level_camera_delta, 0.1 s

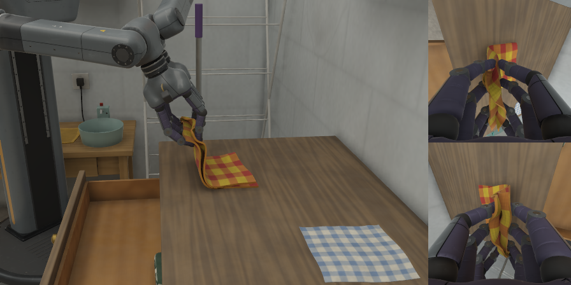R -47 401 1038, 45 89 8, -88 45 -12, 1, tips 22 -9 177, 22 11 177, -22 8 177, -22 -11 176. L -52 413 1148, 45 89 1, 88 -45 12, 0, tips 22 4 176, 22 -16 177, -22 -11 176, -22 7 175. Camera 1314, 1 38 93, 100 -1 0

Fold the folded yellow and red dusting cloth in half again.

R479523498501497491499t500536477i500449464m500452464r500548467 L478522498502498491499t500466477i500550466m500549466r500454466
